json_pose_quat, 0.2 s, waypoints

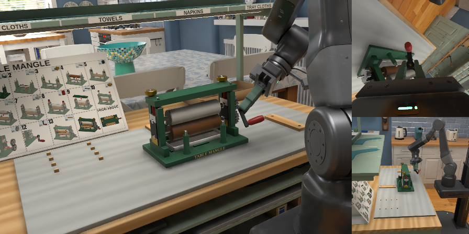R 396 -60 922, 6 76 -65, -66 52 55, 21. Base. Camera -240 480 1184, 84 -44 -32, -49 -87 -7
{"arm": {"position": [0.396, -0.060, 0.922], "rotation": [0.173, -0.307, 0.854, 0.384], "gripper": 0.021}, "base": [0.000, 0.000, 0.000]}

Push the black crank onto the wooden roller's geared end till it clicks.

{"arm": {"position": [0.399, -0.103, 0.919], "rotation": [0.211, -0.374, 0.819, 0.381], "gripper": 0.000}}
